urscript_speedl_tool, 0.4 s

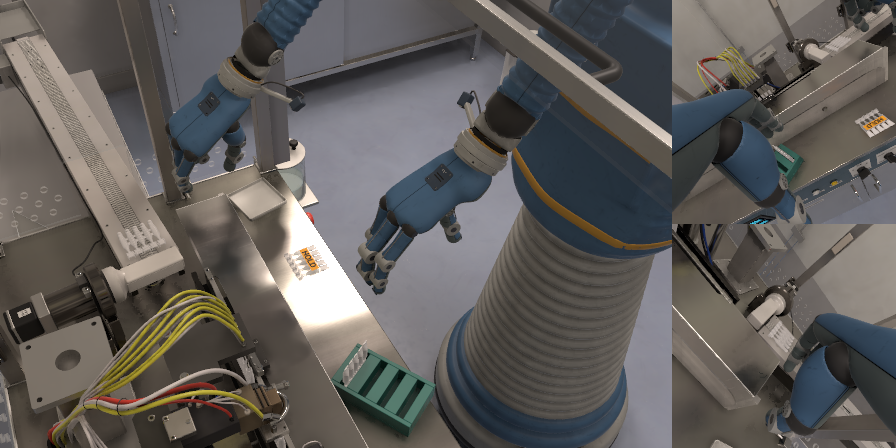R -268 948 1068, -14 97 21, -78 3 -62, 51, tips 27 22 198, 27 126 200, 10 70 117, -19 65 105. L 139 914 824, 0 100 0, 89 0 45, 154, tips 26 17 196, 37 -167 198, 7 -168 200, -22 -169 194. Camera 1155, 0 72 70, 100 0 0

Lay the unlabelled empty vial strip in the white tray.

speedl(in_tool([0.014, 0.230, -0.005, -0.01, -0.10, -0.08]), a=5) # right
rq_move(156) # right
set_thumb([0.003, 0.004, -0.001]) # right
set_index([0.000, 0.000, 0.000]) # right
set_middle([0.000, 0.000, 0.000]) # right
set_ring([0.000, 0.000, 0.000]) # right
speedl(in_tool([0.000, -0.001, 0.000, 0.00, 0.00, 0.00]), a=5) # left
rq_move(0) # left
set_thumb([0.000, 0.000, 0.000]) # left
set_index([0.000, 0.000, 0.000]) # left
set_middle([0.000, 0.000, 0.000]) # left
set_ring([0.000, 0.000, 0.000]) # left
